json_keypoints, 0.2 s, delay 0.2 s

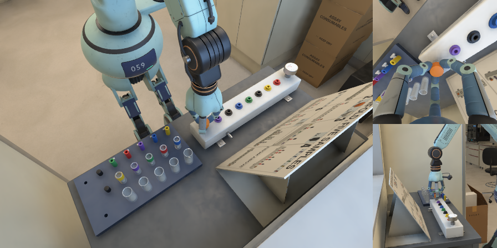R 466 9 68, -1 0 -100, 94 35 -1, 20, tips 0 -14 146, 19 9 145, -16 10 146. Base. Camera 746 -203 592, -48 27 -83, 56 83 -5
{"arm": {"points": [466.7, 9.4, 188.3, 446.9, 2.2, 68.4, 484.5, 16.1, 68.1], "thumb": [0.0, -14.5, 145.9], "index": [18.9, 8.7, 145.3], "middle": [-16.2, 9.8, 145.6]}, "base": [0.0, 0.0, 0.000]}

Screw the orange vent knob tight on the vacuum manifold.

{"arm": {"points": [466.8, 12.0, 189.0, 447.9, 17.4, 69.1, 485.0, 7.2, 69.0], "thumb": [0.0, 13.6, 127.0], "index": [-18.1, -6.3, 118.2], "middle": [16.6, -11.3, 118.5]}}
